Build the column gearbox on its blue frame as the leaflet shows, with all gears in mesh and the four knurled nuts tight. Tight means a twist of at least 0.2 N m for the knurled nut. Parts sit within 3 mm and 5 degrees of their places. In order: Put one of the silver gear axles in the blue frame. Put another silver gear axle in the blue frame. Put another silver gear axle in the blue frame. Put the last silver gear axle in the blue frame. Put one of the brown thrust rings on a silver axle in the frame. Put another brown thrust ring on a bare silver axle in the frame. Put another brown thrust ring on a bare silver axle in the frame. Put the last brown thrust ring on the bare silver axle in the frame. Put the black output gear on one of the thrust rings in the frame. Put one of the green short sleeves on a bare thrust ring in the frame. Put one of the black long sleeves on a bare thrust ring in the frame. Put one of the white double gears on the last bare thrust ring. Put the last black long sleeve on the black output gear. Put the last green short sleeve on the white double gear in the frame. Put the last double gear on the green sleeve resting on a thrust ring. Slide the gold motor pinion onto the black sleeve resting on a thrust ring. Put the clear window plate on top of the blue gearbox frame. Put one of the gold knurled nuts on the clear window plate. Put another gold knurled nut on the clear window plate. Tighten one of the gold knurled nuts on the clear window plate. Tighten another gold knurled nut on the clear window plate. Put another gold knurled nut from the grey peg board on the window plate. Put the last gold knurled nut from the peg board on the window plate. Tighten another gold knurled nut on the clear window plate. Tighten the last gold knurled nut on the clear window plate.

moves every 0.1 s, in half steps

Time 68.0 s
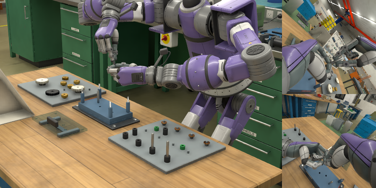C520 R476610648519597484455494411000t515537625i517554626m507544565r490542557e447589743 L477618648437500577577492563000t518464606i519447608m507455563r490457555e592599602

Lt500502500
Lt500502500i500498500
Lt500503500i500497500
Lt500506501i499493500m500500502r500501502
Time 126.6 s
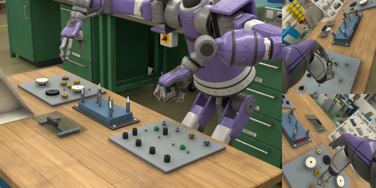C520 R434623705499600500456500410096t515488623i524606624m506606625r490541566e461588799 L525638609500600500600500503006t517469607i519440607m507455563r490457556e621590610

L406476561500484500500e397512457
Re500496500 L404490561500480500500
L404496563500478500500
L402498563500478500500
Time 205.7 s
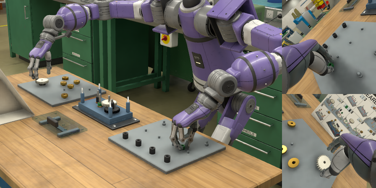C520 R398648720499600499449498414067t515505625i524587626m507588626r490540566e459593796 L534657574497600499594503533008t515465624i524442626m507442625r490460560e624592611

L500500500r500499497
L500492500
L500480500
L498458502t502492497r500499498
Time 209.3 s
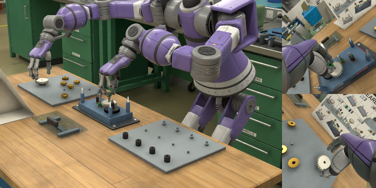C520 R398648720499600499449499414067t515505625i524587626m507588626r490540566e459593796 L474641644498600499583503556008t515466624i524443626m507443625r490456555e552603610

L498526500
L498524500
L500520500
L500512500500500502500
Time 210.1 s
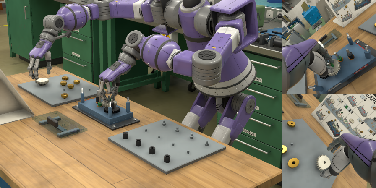C520 R398648720499600499449498414067t515505625i524587626m507588626r490540566e459593796 L473646644497600499583503556008t514466624i524443626m507443625r490456555e553607610

L500500500t501494499i499504499
L500498500t500498500i500501500m500501500
Lt500501500i500499500m500499500
L500496500i500499500m500498500
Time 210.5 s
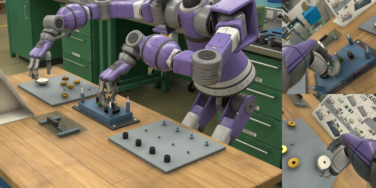C520 R398648720499600499449499414067t515505625i524587626m507588626r490540566e459593796 L473646644497600499583503556011t514467625i524442626m507442625r490456555e553606610

L500490500t500502500i500498500m500498500e496486498
L500480500t500502500i500497500m500497500
L500464500t500506500i500493500m500493500r500501502
L500454500t501509500i500489500m500490500r500502506
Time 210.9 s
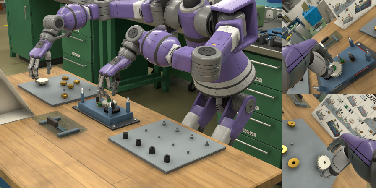C520 R398648720499600499449499414067t515505625i524587626m507588626r490540566e459594796 L473642644497600499583503556016t514469624i524438626m507438625r490457556e553603609

L500460500t501507500i500491500r500503506
L500474500r500502507
L500488500i500499499r500501505
L500496500r500500504
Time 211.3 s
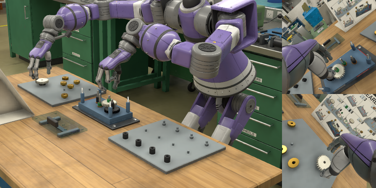C520 R398648720499600499449498414067t515505625i524587626m507588626r490540566e459594796 L473635644497600499583503556031t515476624i524430625m507430625r490460564e552600609

Lr500500502
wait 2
Lt500504501i500495502m500498501r500501501
Lt500514502i499484503m499489502r500502514
Lt500526501i498472501m499476502r498488541
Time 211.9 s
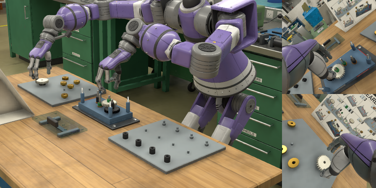C520 R398648720499600499449499414067t515505625i524587626m507588626r490540566e459594796 L473635644497600499583503556040t515481625i524424627m506427626r490461569e552600609

Lt500530498i497472498m498470500r497456554
Lt500523496i498480496m498476498r496439542
Lt500512497m498485497r499449517
Lr500470500
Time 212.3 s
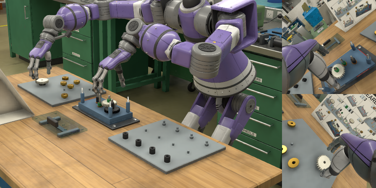C520 R398648720499600499449499414067t515505625i524587626m507588626r490540566e459594796 L473635644497600499583503556096t515511623i521397625m504395625r487403623e552600609

Lr501486498
Lm500499500
hold
hold
R500506502500500498500 L500486500t500493501i500501500m500504500r500503500
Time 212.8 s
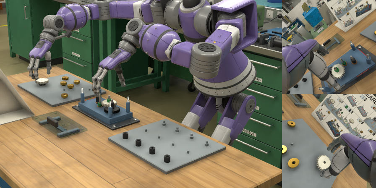C520 R398648720499600499449499414067t515505625i524587626m507588626r490540566e459594796 L473635644497600499583503556096t515512623i521397625m504393625r488393622e552600609

R500512502 L502470498t500488501i500507500m500509500r500509500
R500522502 L509448491t500485501i500509500m500512500r500512500
R500530500t500502500i500498500m500497500 L522434479500504498500t500487500i500507499m500513500r500511500
R500526500t500504500i500496500m500495500 L546438459500508498500t500488500i500508499m500512500r500511500e555460474
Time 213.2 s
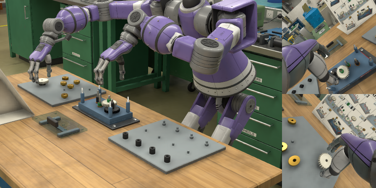C520 R398653720500600499449499414067t515506625i524587626m507588626r490540566e459595796 L476625642497600499583503555076t515497624i521407626m504406625r488405622e553596608

R500516500 L564454439500510498500t500487500i500511500m500512500r500511500
R502506498t500504500i500496500m500495500 L577470427502514498500t500491500i500512500m500512500r500511500
Rt500504500i500496500m500495500 L582484421502518498500t500494500i500512500m500512500r500511500
R500500500i500495500m500495500 L582494423502520498500t500497500i500505500m500505500r500511500
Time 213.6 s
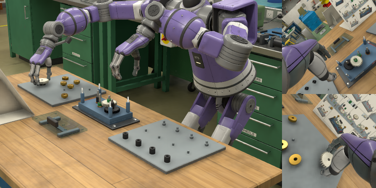C520 R398655720500600499449499414058t515510625i524583626m506582626r490540566e459595796 L489619630498600499588502548052t515486624i521419626m504419625r488416622e576592601

Rt500504500i500495500m500495500 L584498420500522498500i500505500m500505500r500505500
Rt499499500i500495500m500499500 L582502421500520498500t500497500i500503500m500503500r500504500
Ri500495500 L580506423500518498500t500497500
Ri500494500 L575510429502516498500t500497500i500502500m500501500
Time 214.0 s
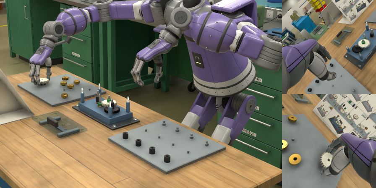C520 R398655720500600499449499414052t515511625i524577626m506579626r490540566e459595796 L507618613499600499594501534043t515483624i521425626m504425625r488424622e603592603

Rt500503500i500499500m500498500 L565516436502512498500t500499500i500501500
Rt501510499i499498499m500495499r500501499 L545520455500508500500t500497500i500503500m500501500
Rt501516499i499496499m500493499r500500497 L523520475500506500500t500499500i500500499m500500501
Rt501516498i499493499m500493498 L509514491i500499500m500500501
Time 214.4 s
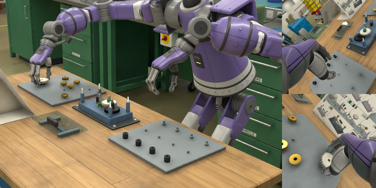C520 R398655720500600499449499414049t515512624i524576625m507578626r490540564e459595796 L519622601500600500597500525038t515480624i521427625m504426625r488425622e616590607

Rt501515498i499491499m499491498r500500497 Lt500501500m500499500
Rt501515498r500500497 Lm500500499
hold
R500498500m500492498r500500497
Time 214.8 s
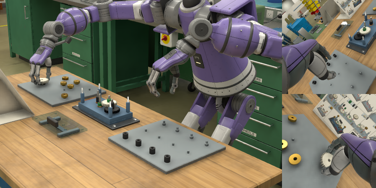C520 R398655720500600499449499414048t515513624i523575626m506577625r490540561e459595796 L520623601500600500597500525040t515481624i521425625m504426625r488425622e616590607

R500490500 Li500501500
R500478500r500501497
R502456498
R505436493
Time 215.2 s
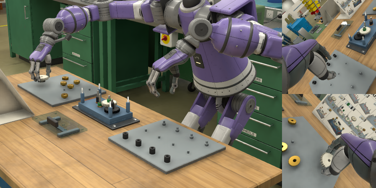C520 R398652720500600499449499414048t515513624i523575626m506577625r490541558e459594796 L520623601500600500597500525040t515481624i521426625m504426625r488425622e616590607

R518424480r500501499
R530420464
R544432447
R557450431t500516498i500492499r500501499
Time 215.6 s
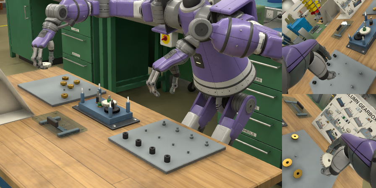C520 R403636715499600499449499414048t515513624i523575626m506577625r490542557e458591795 L520623601500600500597500525040t515481624i521426625m504426625r488425622e616590607

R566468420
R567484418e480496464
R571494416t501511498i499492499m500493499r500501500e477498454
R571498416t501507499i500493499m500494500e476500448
